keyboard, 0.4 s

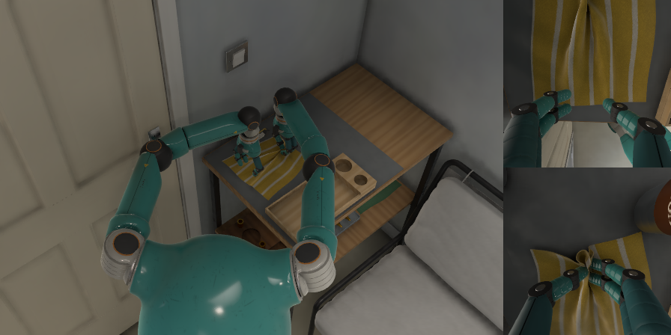R 119 1588 1330, 2 100 -3, 63 -4 -78, 0, tips 0 -7 143, 12 9 145, -12 8 145. L 1 1553 1223, 0 100 1, 63 0 -78, 45, tips 0 32 146, 12 -30 147, -12 -31 147. Base. Camera 1604, 0 79 62, 100 -1 0

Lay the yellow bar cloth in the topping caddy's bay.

R> thumb 0 1 -1 index 0 -1 -1 middle 0 -1 -1 L> d2 f4 s1 z13 thumb 0 6 0 index 0 -7 0 middle 0 -7 0
